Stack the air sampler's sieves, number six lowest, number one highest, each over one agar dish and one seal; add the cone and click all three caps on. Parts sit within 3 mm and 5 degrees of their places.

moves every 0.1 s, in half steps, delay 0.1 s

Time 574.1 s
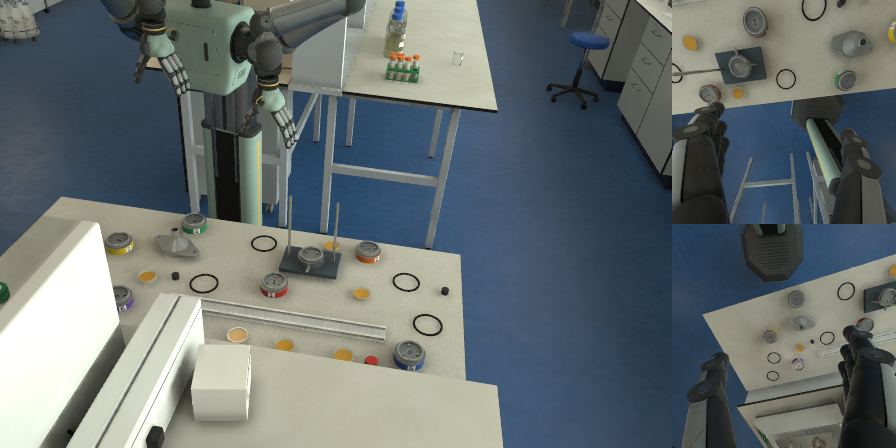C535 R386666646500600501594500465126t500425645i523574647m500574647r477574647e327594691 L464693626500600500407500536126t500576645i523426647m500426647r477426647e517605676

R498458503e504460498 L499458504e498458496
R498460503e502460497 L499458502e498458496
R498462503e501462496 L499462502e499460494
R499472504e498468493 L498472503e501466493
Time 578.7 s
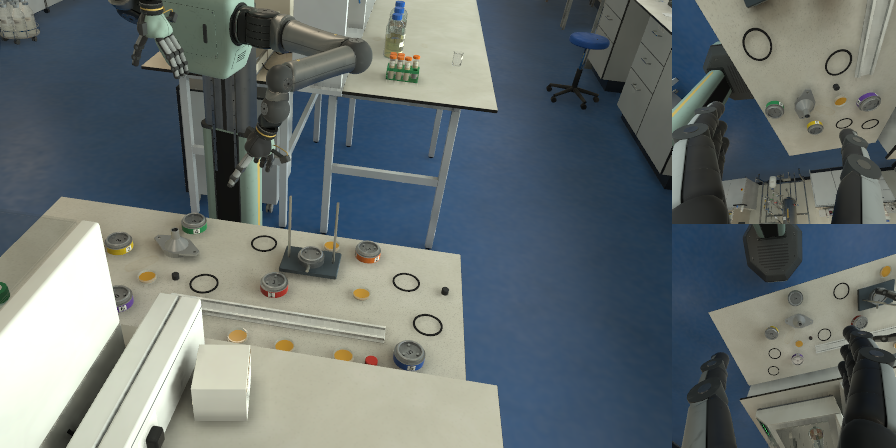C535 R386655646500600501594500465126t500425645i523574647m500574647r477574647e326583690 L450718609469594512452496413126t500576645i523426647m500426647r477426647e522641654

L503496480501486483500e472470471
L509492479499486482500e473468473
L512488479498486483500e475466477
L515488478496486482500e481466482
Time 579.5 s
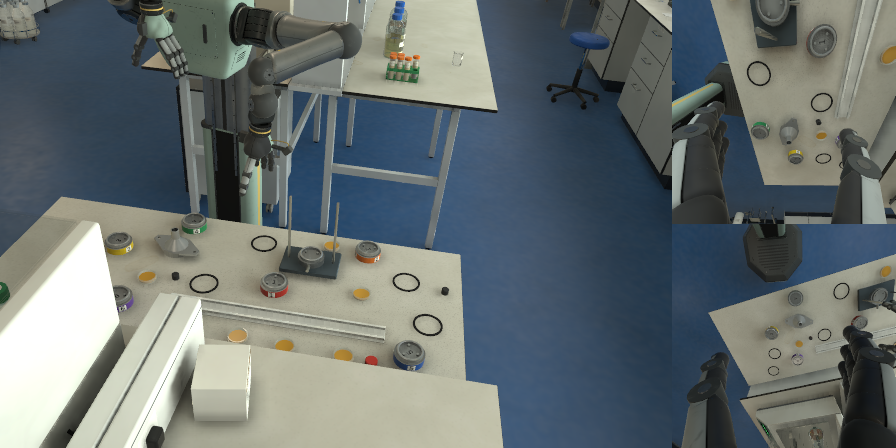C535 R386655646500600501594500465126t500425645i523574647m500574647r477574647e326583690 L457714599491599505472502404126t500576645i523426647m500426647r477426647e514627647

L518484486496490489500e485476493
L516486487495492491500e487478494
L513486490496492492500e490480497
L512488494498494493500e491486495
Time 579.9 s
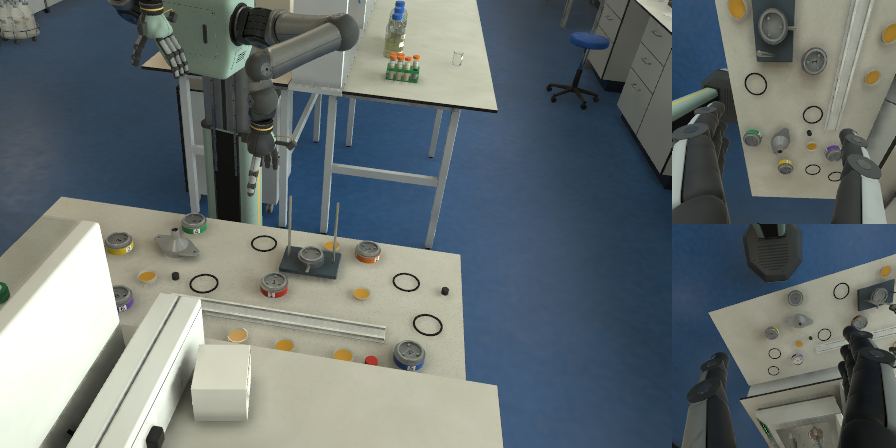C535 R386655646500600501594500465126t500425645i523574647m500574647r477574647e326583690 L461711595498600501479501402126t500576645i523426647m500426647r477426647e512622647

L507492498498496496500e492490497
L503494500497498498500
hold
hold
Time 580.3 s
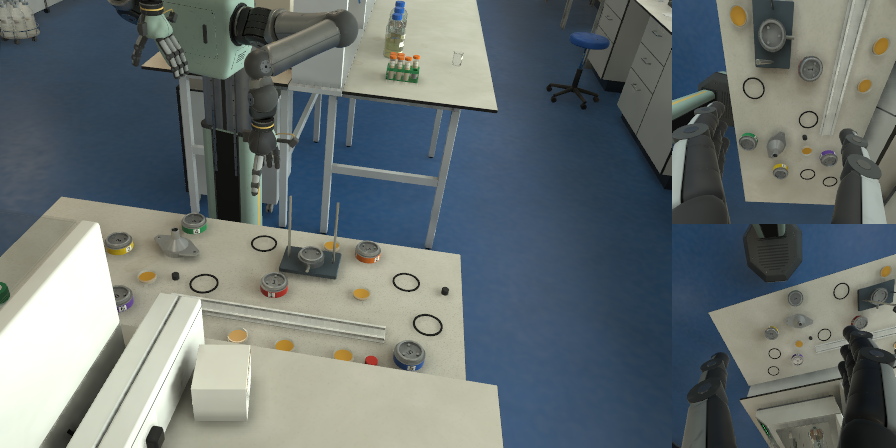C535 R386655646500600501594500465126t500425645i523574647m500574647r477574647e326583690 L462710594500600500481500402126t500576645i523426647m500426647r477426647e511621647

hold
hold
hold
L498496506
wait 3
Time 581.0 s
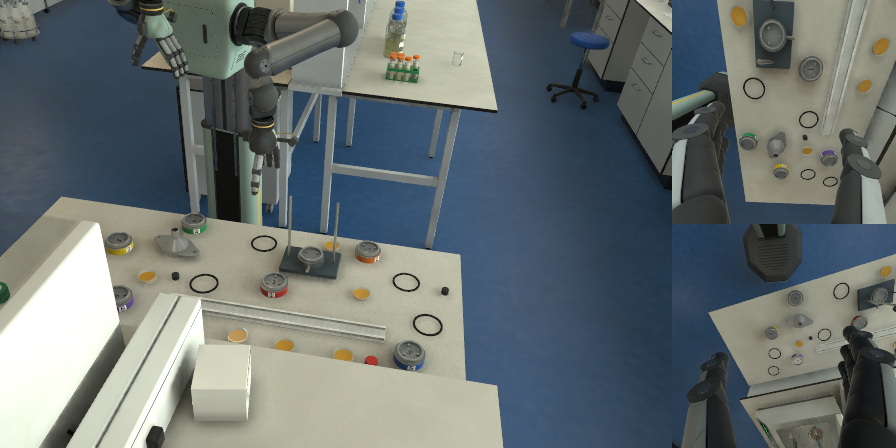C535 R386655646500600501594500465126t500425645i523574647m500574647r477574647e326583690 L462710595500600500481500402126t500576645i523426647m500426647r477426647e511621647

Ri500501499r500501499
Ri500508497r500508497
Ri500517492r500517492
Ri500524486r500524486
Ri500519487r500519487
Ri500513490r500513490
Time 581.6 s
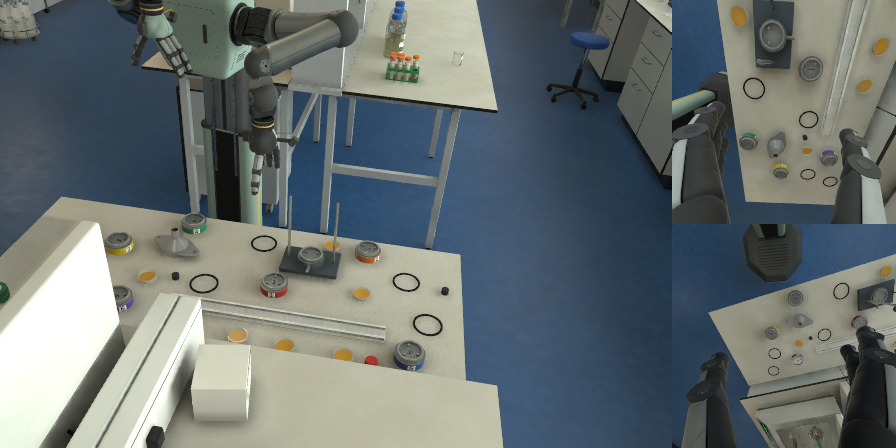C535 R386655646500600501594500465126t500425645i523593637m500574647r477593637e326583690 L462710595500600500481500402126t500576645i523426647m500426647r477426647e511621647

Ri500507494r500507494
hold
hold
B501501500
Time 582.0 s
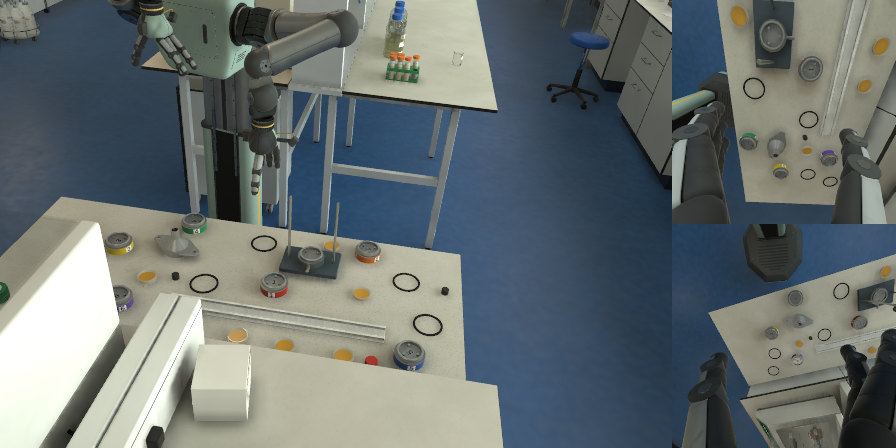C535 R386655646500600501594500465126t500424645i523602629m500574647r477602629e326583690 L462710595500600500481500402126t500576645i523426647m500426647r477426647e511621647

B505506502
B512513505
L501500498 B520521509
B526528511
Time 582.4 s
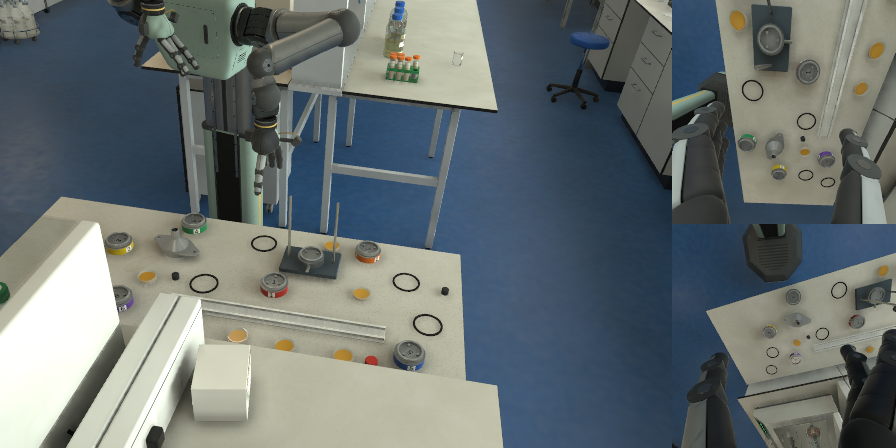C535 R390654640500600500594500466126t500424645i523603629m500574647r477603629e331583683 L467709590500600499482499402126t500576645i523426647m500426647r477426647e516621642

B531534513
B536540515
B540545518
B543548519
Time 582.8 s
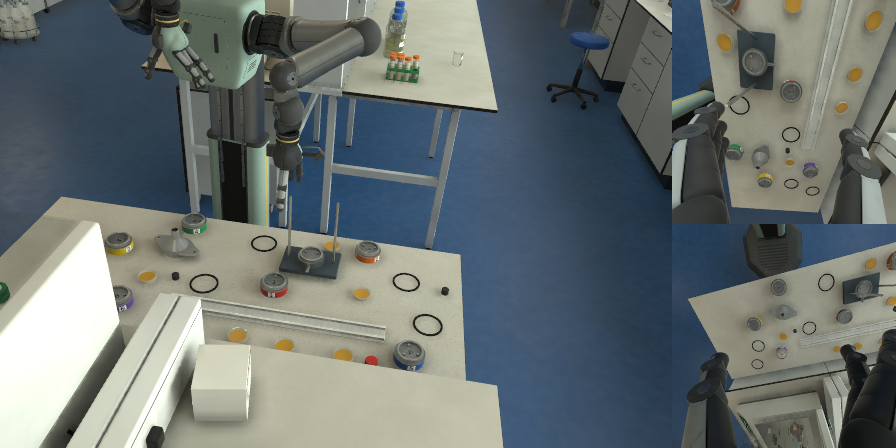C535 R406655618500600501596500470126t500424645i523603629m500574647r477603629e344583659 L485710572500600500487500401126t500576645i523426647m500426647r477426647e531621627

B544549519
B544550519
B543548519
B542547519
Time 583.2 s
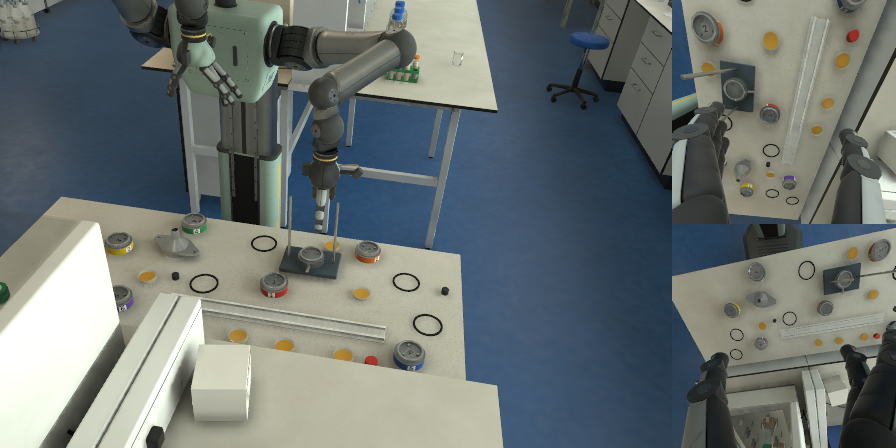C535 R428655592500600501597500476126t500424645i523603629m500574647r477603629e363583630 L509710551500600500493500400126t500576645i523426647m500426647r477426647e552621609

B540544517
B535539515
B531533513
B525527511
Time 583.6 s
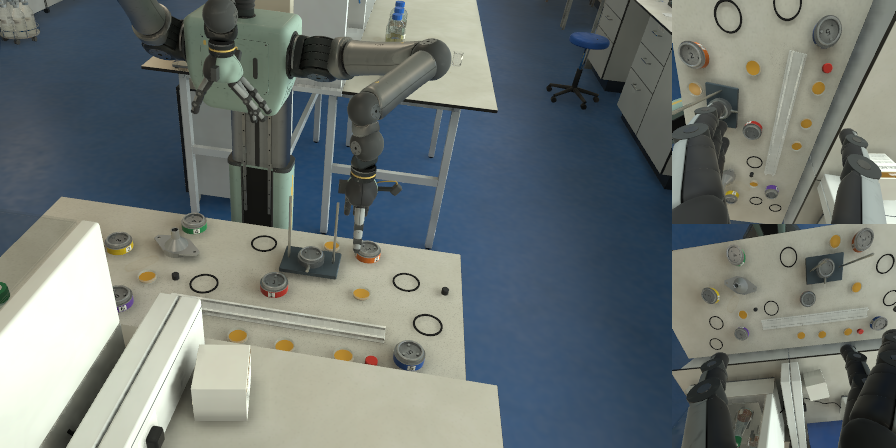C535 R446655572500600501598500481126t500424645i523603629m500574647r477603629e379583607 L530710535500600500498500400126t500576645i523426647m500426647r477426647e569621595

B518520508
B511513505
B505505502
hold
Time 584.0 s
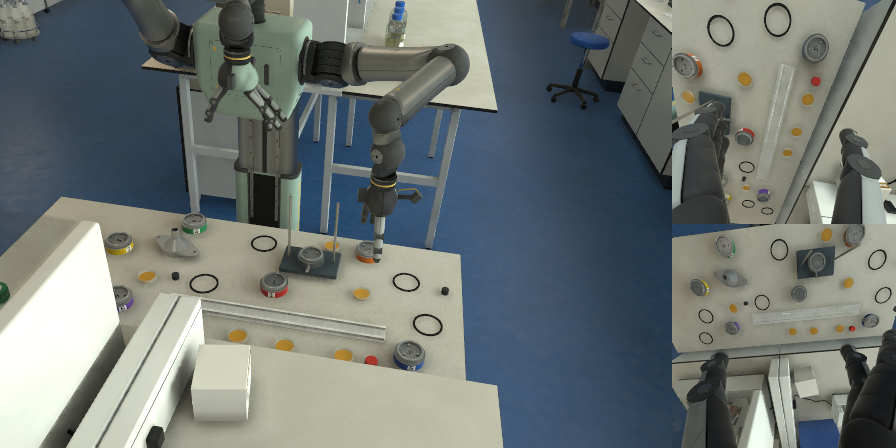C535 R453655566500600501598500482126t500424645i523603629m500574647r477603629e385583600 L537710530500600500499500400126t500576645i523426647m500426647r477426647e575621591

hold
hold
hold
hold
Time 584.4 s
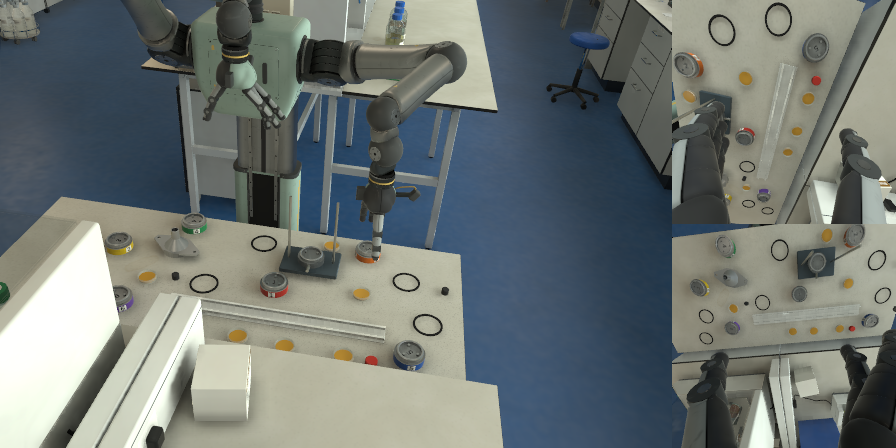C535 R452655567500600501598500482126t500424645i523603629m500574647r477603629e385583600 L536710530500600500499500400126t500576645i523426647m500426647r477426647e575621590

hold
hold
hold
hold
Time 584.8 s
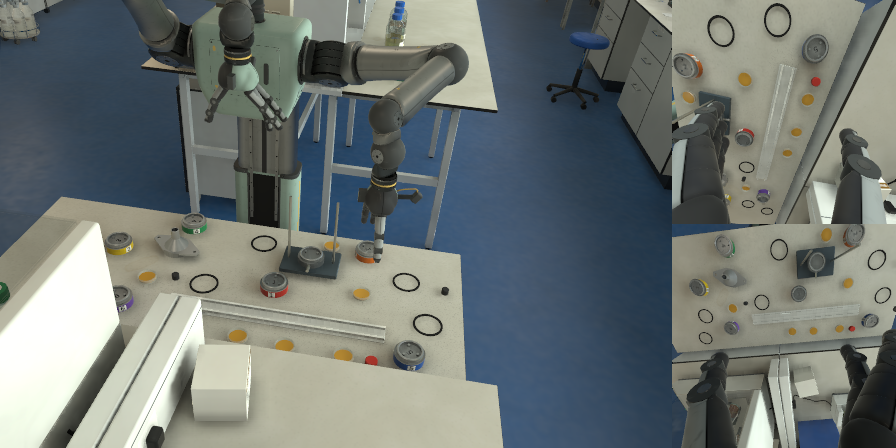C535 R452655566500600501598500482126t500424645i523603629m500574647r477603629e385583599 L536710530500600500499500400126t500576645i523426647m500426647r477426647e575621590

R479514501500498497500t500502500m500499500e480502500
R461534497498496496500t500505500m500495500e456502504
R442550493498494496500t500508500m500492500e444498512
R428560491498492499500t500510500m500490500e445496518
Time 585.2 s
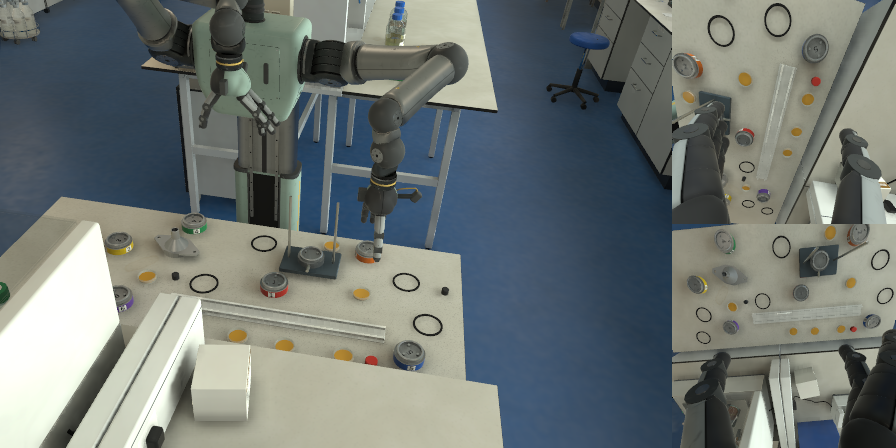C535 R445662565502600500599498485121t500429645i523603629m500568647r477603629e377583601 L536710530500600500499500400126t500576645i523426647m500426647r477426647e575621590

R421566494500492500500t500510500m500490500e443510508
R421568494500492500500t500509500m500490500e441526497
R419572492500490500500t500507499m500496499e439534493
R418572491500490500500t500505499m500496499e441536494
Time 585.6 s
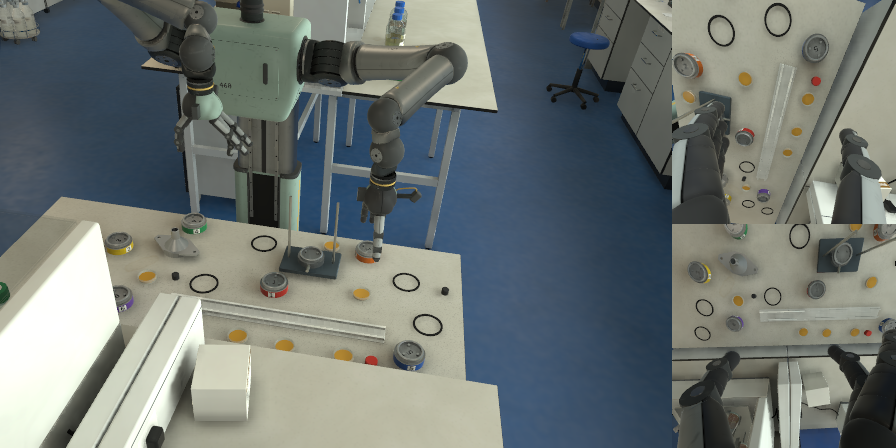C535 R426679562502600500600498493098t500441645i523603629m500557647r477603629e363587602 L536710530500600500499500400126t500576645i523426647m500426647r477426647e575621590

R416572490500490500500t500498500i500499501m500494500r500499501e442540493
R418570491500488500500t500509501i500495504m500477500r500495504e442546493
R419570492500488500500t500499500i500501500m500500501r500501500
R419572492499490502500t500502500i500501499m500506500r500501499
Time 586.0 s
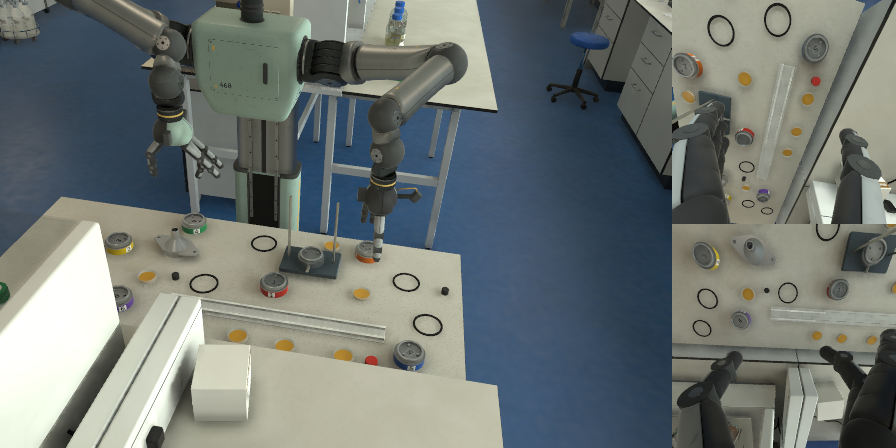C535 R410693560502600501600498501082t500444646i523600631m500544647r477600631e350597601 L536710530500600500499500400126t500576645i523426647m500426647r477426647e575621590

R418572491499490502500t500499499
R418572491500488500500m500505499
R418570491498488499500
R418570491497488500500
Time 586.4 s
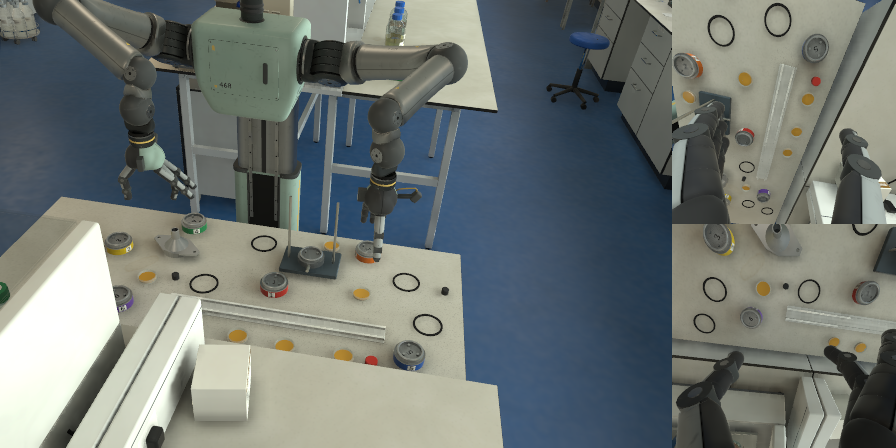C535 R393709557502600501600497509094t500443645i523602629m500555647r477602629e340606602 L536710530500600500499500400126t500576645i523426647m500426647r477426647e575621591

R417572493499488502500e458560505
R418570491499488502500e455576505
R421570491500488500500e460568509
R418572491500488500500e464560513
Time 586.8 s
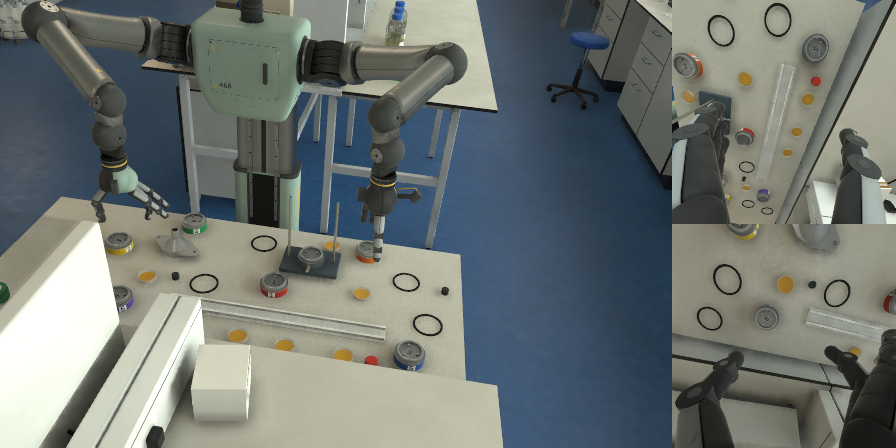C535 R375725554502600501598497519094t500443645i523602629m500555647r477602629e330620605 L536710530500600500499500400126t500576645i523426647m500426647r477426647e575621591

R418572491499488502500e470560512
R418570494499490502500e476558511
R419570492499490502500e479558511
R419570490499488502500e484560508
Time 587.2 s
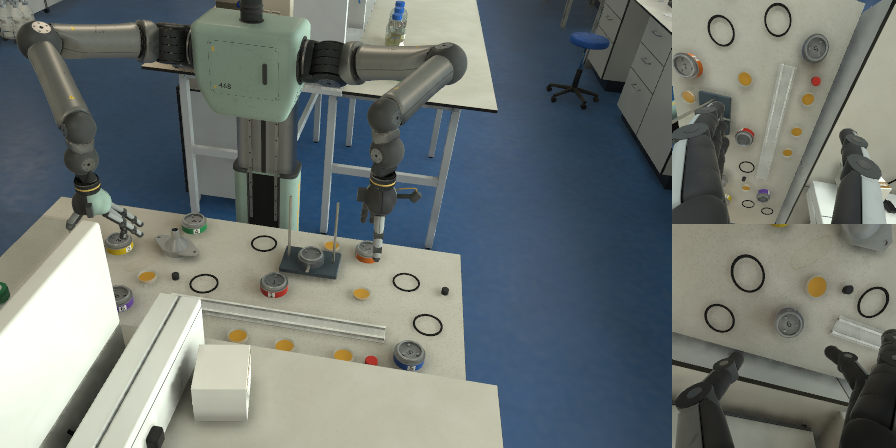C535 R357741551502600501596498527094t500443645i523602629m500555647r477602629e324633608 L536710530500600500499500400126t500576645i523426647m500426647r477426647e575621591

R418572491500488500500
R421570491498490499500
R421570491497490500500e498550499 Le497500495
R421570491499490502500e506554492
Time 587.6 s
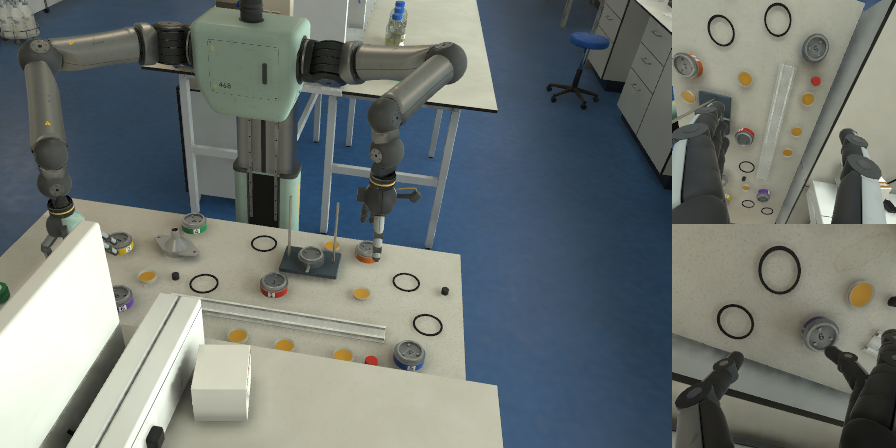C535 R339757549502600501594497535094t500443645i523602629m500555647r477602629e322644609 L536710530500600500499500400126t500576645i523426647m500426647r477426647e575621591

R421570491499490502500
R422570489499492502500
R431566491499492502500e524558483
R439562493499494502500e528562481
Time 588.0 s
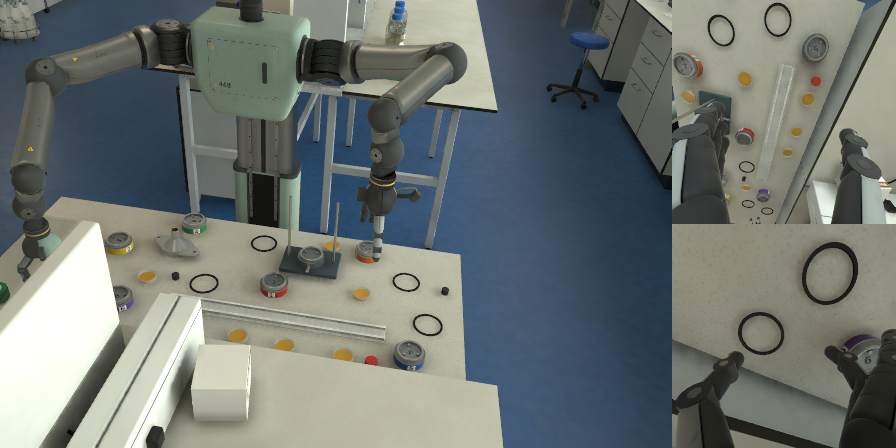C535 R322773546502600501591498541094t500443645i523602629m500555647r477602629e326656605 L536710530500600500499500400126t500576645i523426647m500426647r477426647e575621591

R457550497499496502500
R473534499
R487518500
hold
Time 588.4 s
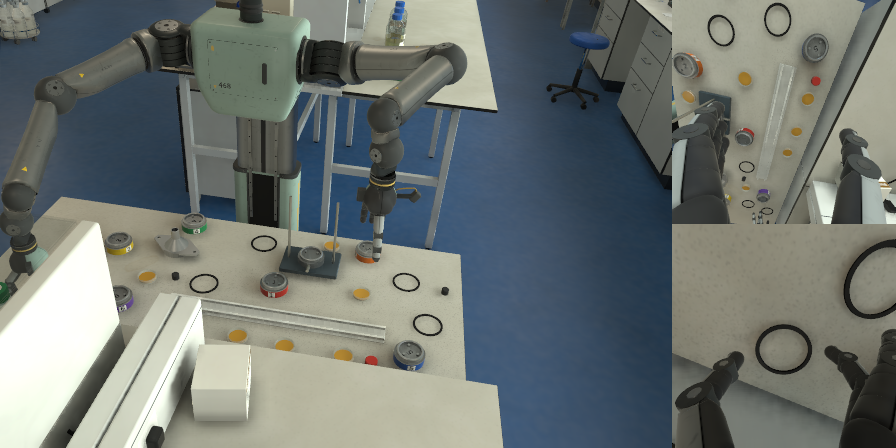C535 R315782545502600501590498543094t500443645i523602629m500555647r477602629e330663603 L536710530500600500499500400126t500576645i523426647m500426647r477426647e575621591

hold
hold
hold
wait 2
R501496506
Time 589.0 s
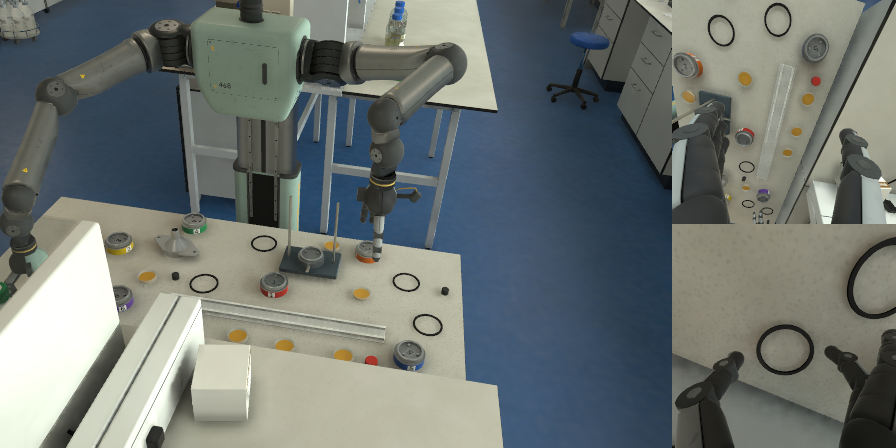C535 R315782545501600501590498543094t500443645i523602629m500555647r477602629e330663603 L536710530500600500499500400126t500576645i523426647m500426647r477426647e575621591

hold
hold
hold
R507508491498500499500
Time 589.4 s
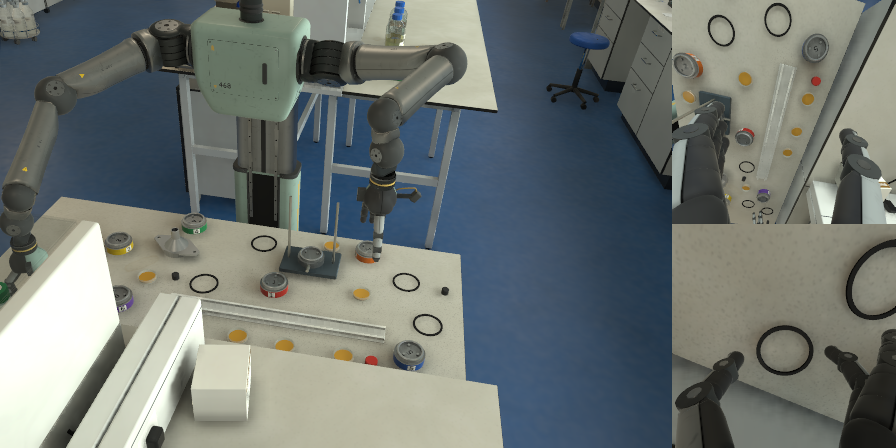C535 R315782545501600501590498543094t500443645i523602629m500555647r477602629e330663603 L536710530500600500499500400126t500576645i523426647m500426647r477426647e575621591

R510516480
R510522485
R505522491t500504500m500498500
R504518498t500507500m500495500
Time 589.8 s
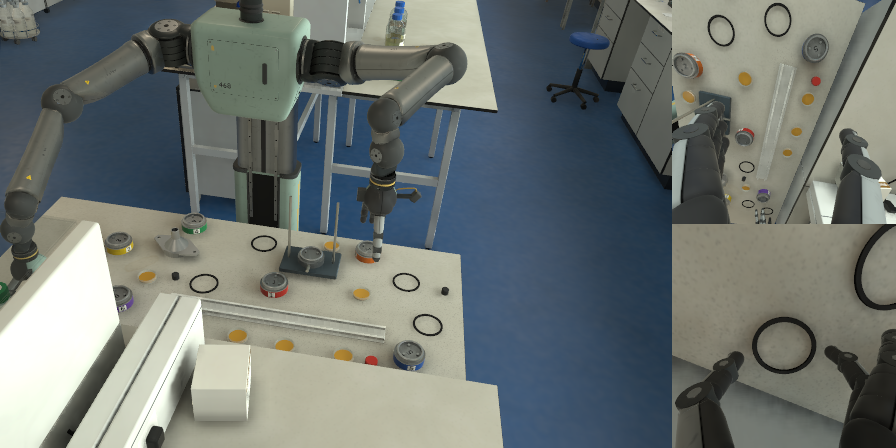C535 R317787541502600501590498543093t500444645i523602629m500555647r477602629e335668599 L536710530500600500499500400126t500576645i523426647m500426647r477426647e575621591

R502512501t500510500m500492500
Rt500510500m500490500
R499500504m500489500
Rt500506500m500488500
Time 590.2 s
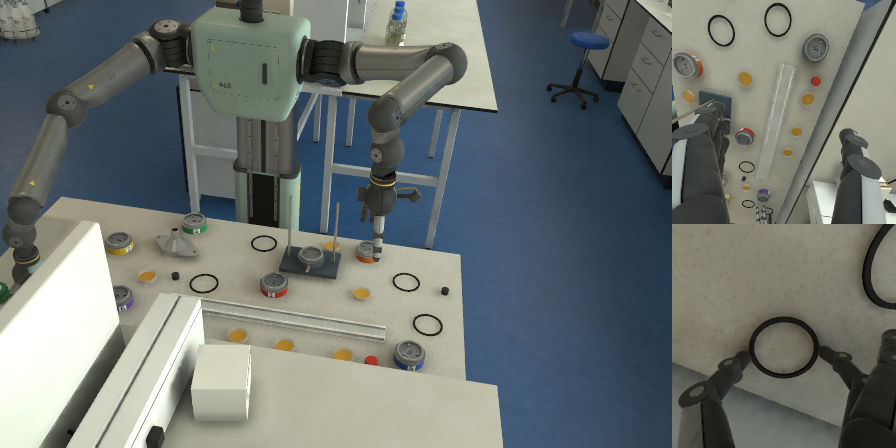C535 R317788541502600500590498543075t500453645i523602629m500546647r477602629e337670599 L536710530500600500499500400126t500576645i523426647m500426647r477426647e575621591

Rt500496500m500497500
Rt500500501i500497503m500492500r500497503
Ri500495504r500495504
Rt500506500i500494505m500490500r500494505
Rm500489499
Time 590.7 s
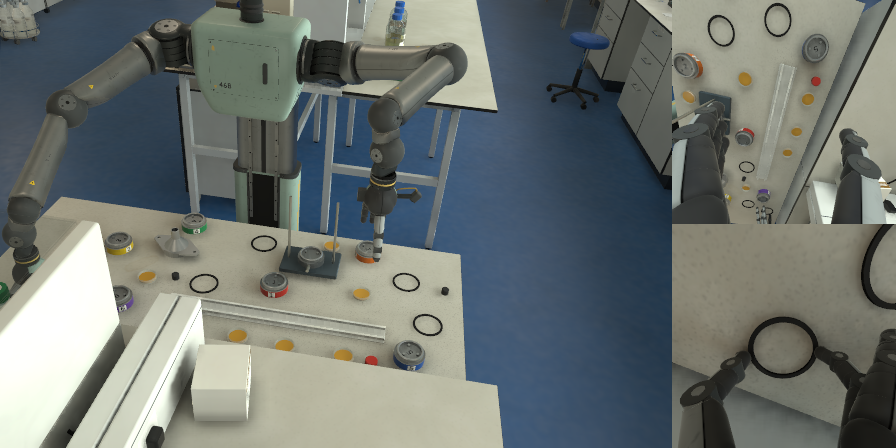C535 R318788541502600500590498543074t500452646i523599632m500543647r477599632e337670599 L536710530500600500499500400126t500576645i523426647m500426647r477426647e575621591

Ri500495504r500495504
Ri500495503r500495503
Rt500505500m500490500
Rt500506500i500497502m500489499r500497502
R498500503t500507500i500497502m500487499r500497502
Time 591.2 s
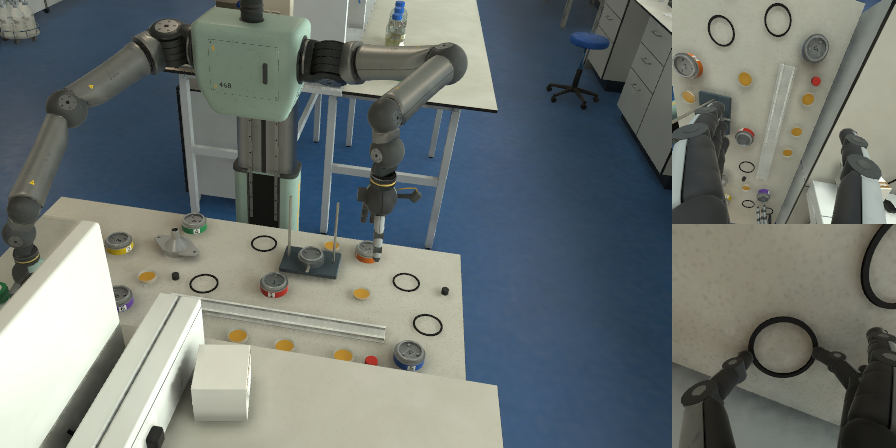C535 R318788541502600500590498543068t500454645i523592637m500540646r477592637e337670599 L536710530500600500499500400126t500576645i523426647m500426647r477426647e575621591

Rt500507499i500496503m500486498r500496503
Rt500508499i500495503m500485498r500495503
R500500503i500494503m500485498r500494503
Rt500507500i500494503m500487498r500494503
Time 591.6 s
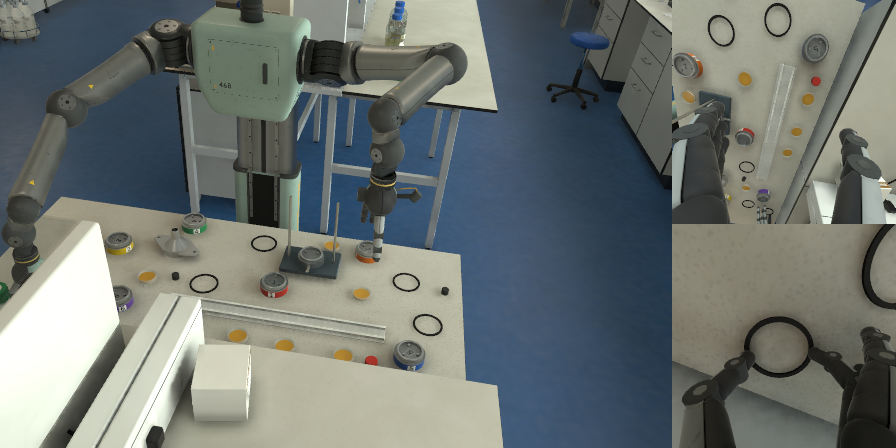C535 R317788541502600500590498543061t500457645i523585641m500535646r477585641e336670599 L536710530500600500499500400126t500576645i523426647m500426647r477426647e575621591

R500498503t500508500i500495503m500485498r500495503
Rt500509499i500495503m500485497r500495503
Ri500496502r500496502
R500496503
R503488505i500497501r500497501
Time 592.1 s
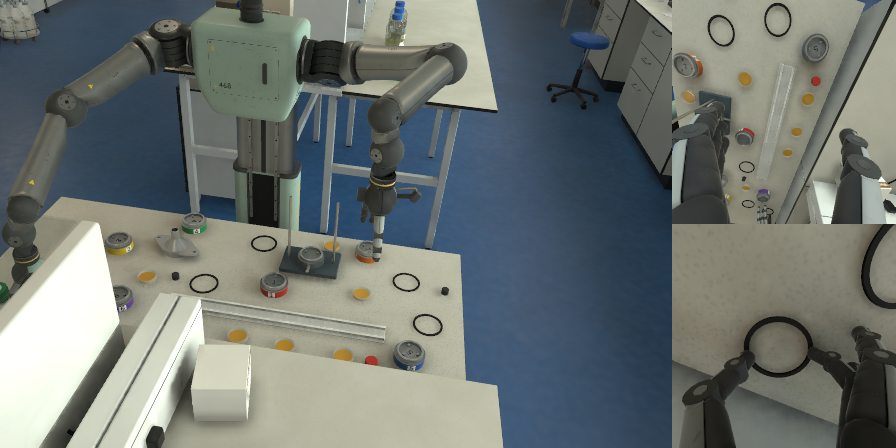C535 R317788541502600500590498543061t500457645i523580644m500535646r477580644e336669599 L536710530500600500499500400126t500576645i523426647m500426647r477426647e575621591

R507478508
R515468510502500501500
R526462513
R542458521500498500500
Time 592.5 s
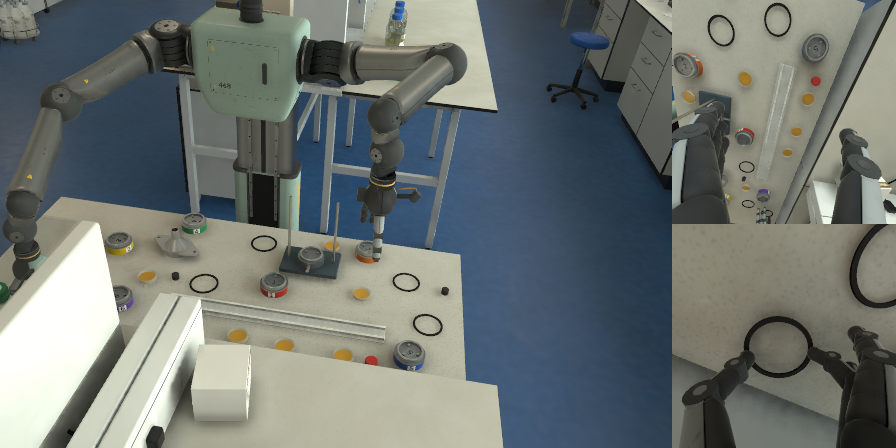C535 R320783542501600501590498543061t500457645i523578645m500535646r477578645e331663601 L536710530500600500499500400126t500576645i523426647m500426647r477426647e575621591

R556458526500496500500
R563462527501496498500
R566464529501496498500
R566466529500496500500
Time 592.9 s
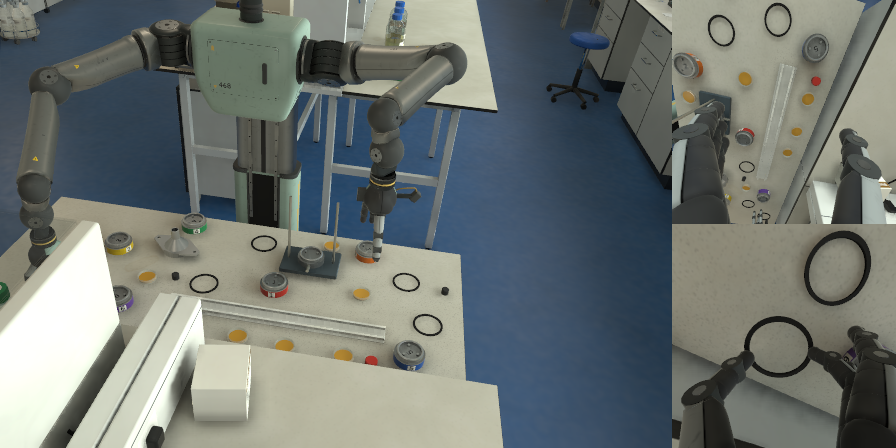C535 R332774547501600501589499545062t500456645i523578645m500535646r477578645e324656607 L536710530500600500499500400126t500576645i523426647m500426647r477426647e575621591

R568470530500494500500e491478508
R572470529500494497500e496476502
R570470530501496498500e500486497
R568470530501496498500e501490496
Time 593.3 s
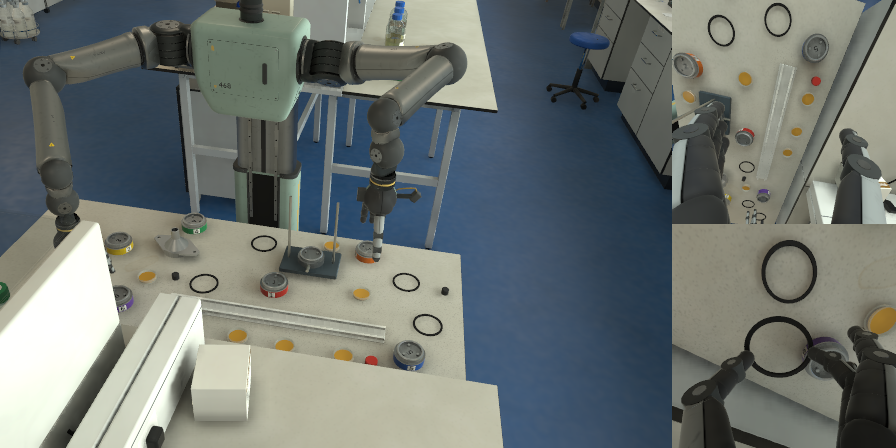C535 R347767554501600500587499549062t500456645i523578645m500535646r477578645e322651609 L536710530500600500499500400126t500576645i523426647m500426647r477426647e575621591

R570470530501494498500
R570468530500494500500
R569468529500494500500
R568470530501494498500
